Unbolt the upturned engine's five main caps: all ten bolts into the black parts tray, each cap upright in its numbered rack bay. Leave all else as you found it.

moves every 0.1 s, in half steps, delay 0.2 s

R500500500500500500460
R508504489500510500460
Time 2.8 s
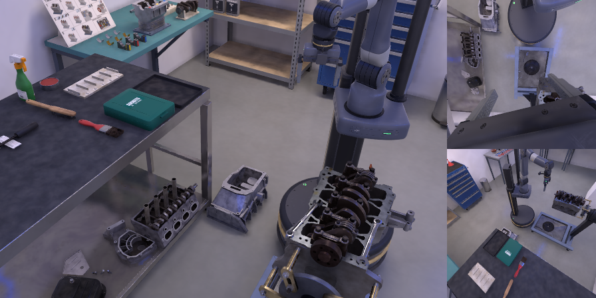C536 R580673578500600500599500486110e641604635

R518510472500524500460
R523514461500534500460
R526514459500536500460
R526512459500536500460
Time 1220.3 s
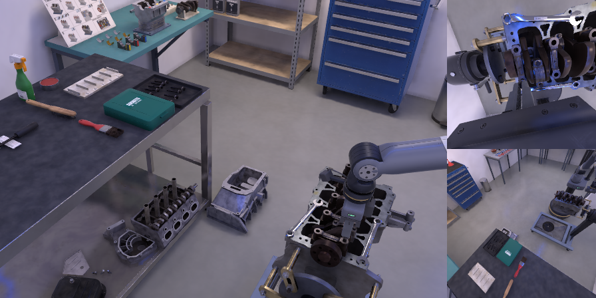C536 R581709442500600501533499594006e660620431

R504502501
R504490501498502500516
R504484501498514500500
R504484503500532500500
R502492502500564500500
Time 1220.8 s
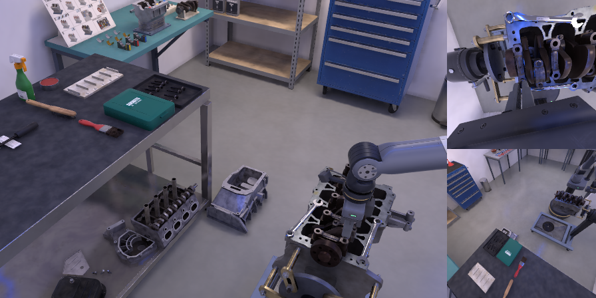C536 R581707442500600500535500594015e660620431

R500496500500590500500
R502498500500600500500
R502498500500604500500
R502498500500604500500
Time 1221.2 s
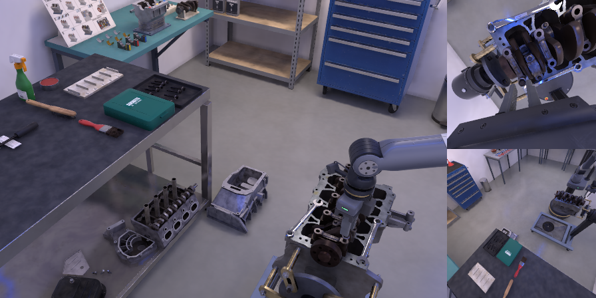C536 R581706442500600500583500556022e660620431

R502500500500604500500
R504500501500602500500
R504498501500604500500
R502498500502604500500
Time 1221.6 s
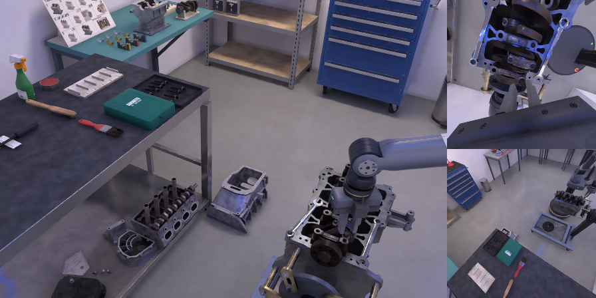C536 R581706442500600500598500482022e660620432

R502498500502602500500
R502498500500604500500
R504498501500604502500
R502500500500604500500
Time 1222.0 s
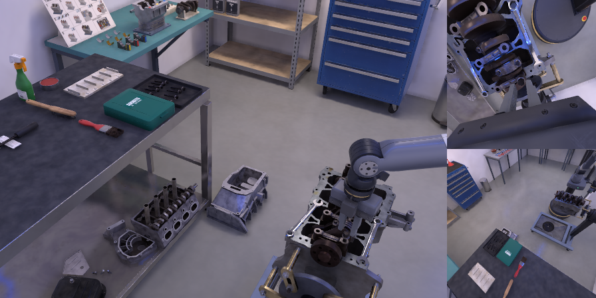C536 R581706442500600500565500424022e661619431

R502498500500602500500
R502498502500604500500
R504498503500604502500
R502498500500604502500
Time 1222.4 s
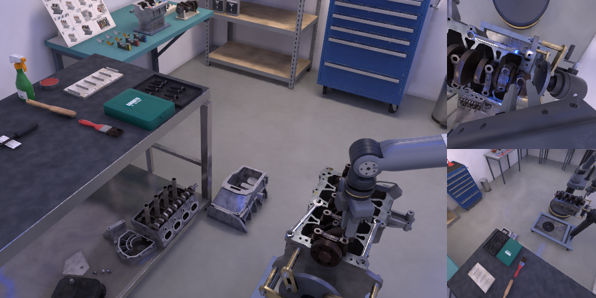C536 R581706442500600500493500400022e661619431

R502498500500602500500
R502500500500604500500
R502500502500606500500
R504498501500604500500
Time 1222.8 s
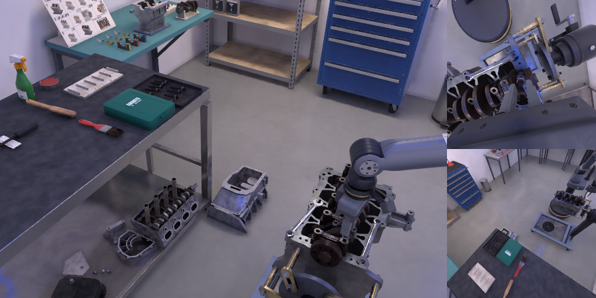C536 R581706442500600500425501434022e661619431

R504498501500602502500
R502498500500604502500
R502498502500606500500
R502498500500604500500
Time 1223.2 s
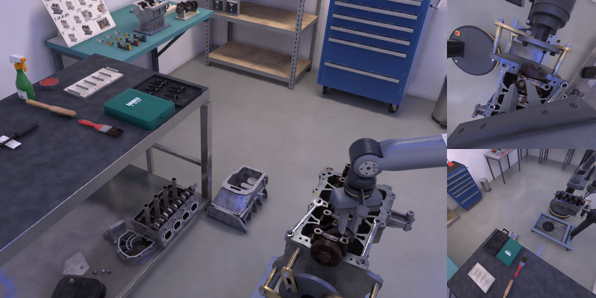C536 R581706442500600500400500505022e661619431

R502498500500598500500
R502498500500560502500
hold
R504498501500502500500
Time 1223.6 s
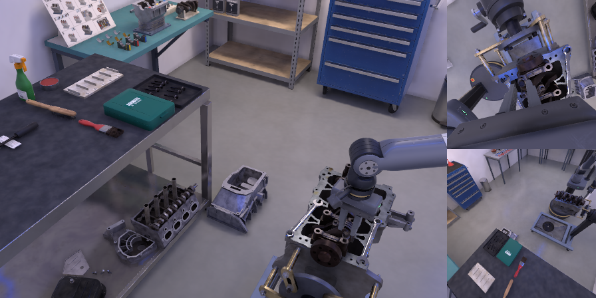C536 R581706442500600500429500570022e661619431

hold
R502500500
hold
hold
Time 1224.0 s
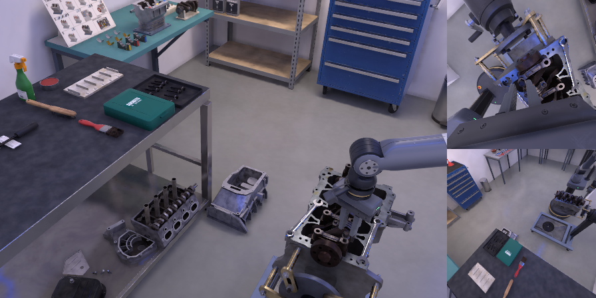C536 R581706442500600500431500573022e661619431

hold
R502502502500504500500
R503506504500508500500
R504508503
R502510500
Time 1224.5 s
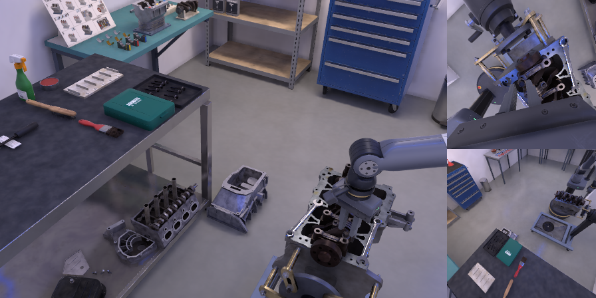C536 R581706442500600500433500574022e660620432

R502512500
R502512502500502500500
R502512502
R502510500
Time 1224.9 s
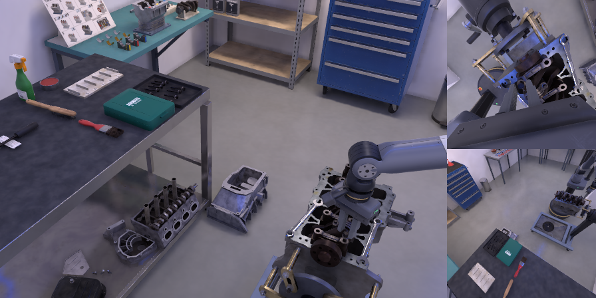C536 R581709442500600500434500575022e660620432

R502506500
hold
R502498500
hold
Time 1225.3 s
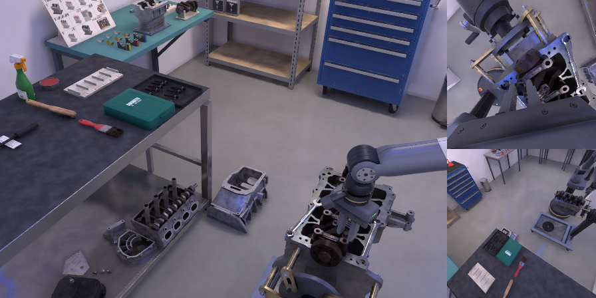C536 R581711442500600500434500576022e659621432

R502498500500500500478
hold
hold
hold
hold
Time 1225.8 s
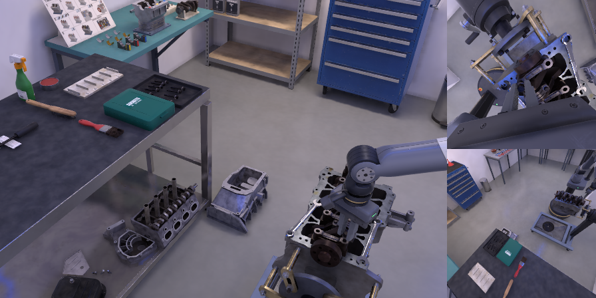C536 R581711442501600500434500575013e659621432

hold
R502498502500484502500
R502498502500464502500
R502498502500436502500
R502498502500410500500
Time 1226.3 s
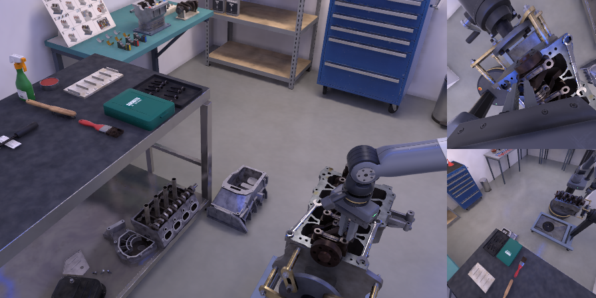C536 R581711442500600500428500570013e659621432

R502496502500396500500
R502496502500394502500
R499494504500396500500
R499494504500394500500
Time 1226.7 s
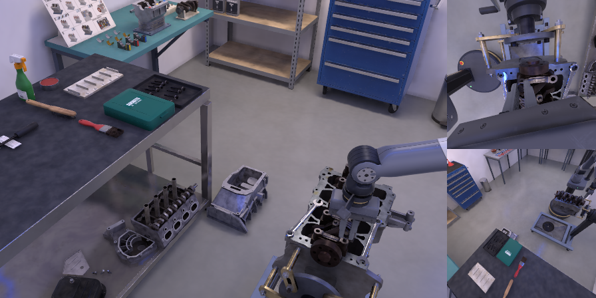C536 R581711442500600500401500511013e659620432

R500492502500394502500
R500492502500394502500
R498492502500394502500
R498490502500394502500
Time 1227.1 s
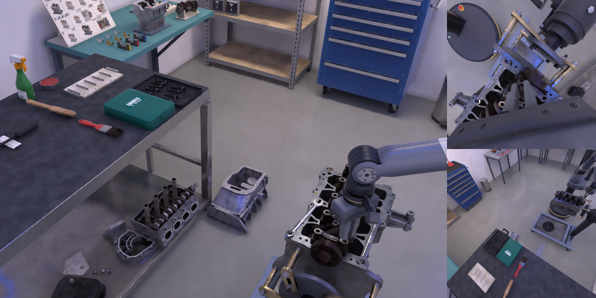C536 R582711442501600500422500438013e659620432

R498490502500394502500
R498490502500394502500
R498490500500394502500
R498490500500394502500
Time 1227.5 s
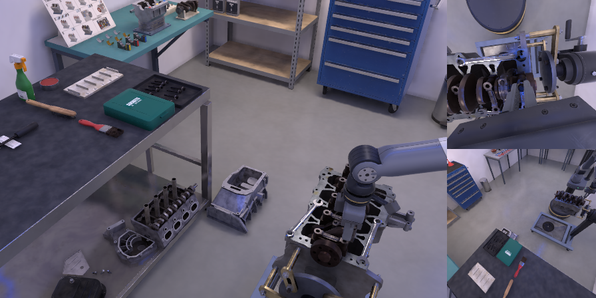C536 R582711442501600500488500401013e660620432

R498490500500392502500
R498490498500394500500
R498490498500396500500
R498490498498396502500
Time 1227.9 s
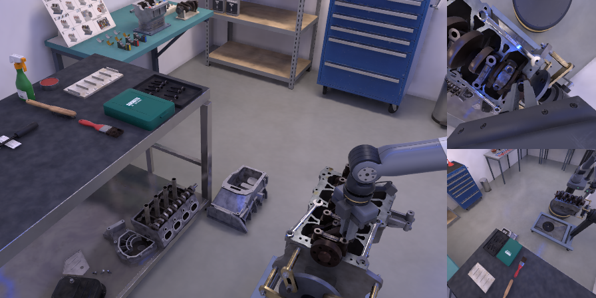C536 R582711442501600501569500428013e659620432

R498488498498394502500
R500488498498392502500
R500488498498392502500
R500488498500396502500
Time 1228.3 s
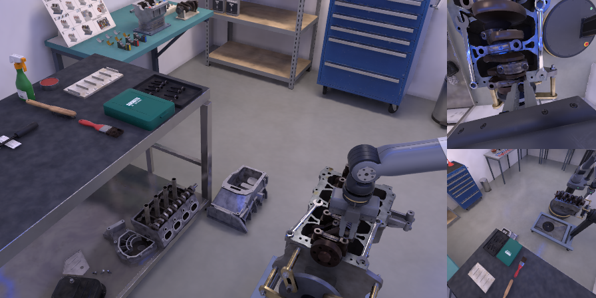C536 R582711443501600500599499488013e659620432

R500486498500394500500
R502486498498394500500
R502486498498396502500
R502496500500402500500
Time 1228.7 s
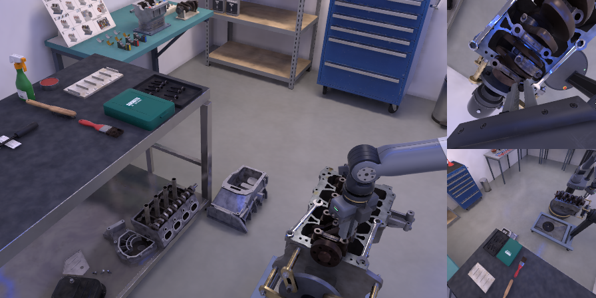C536 R581710442501600501579499561013e660620432

R502498500500438500500
hold
hold
R502498500500500500500
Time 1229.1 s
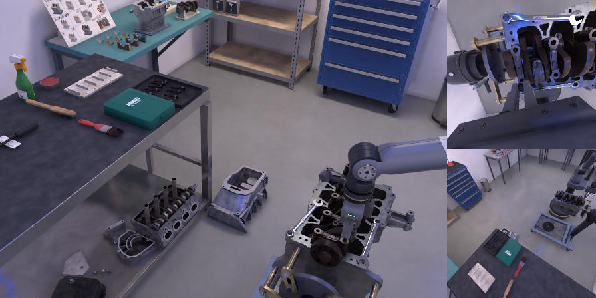C536 R581709442500600500533500594013e660620432

hold
hold
R504488501
R504474501
R502462500
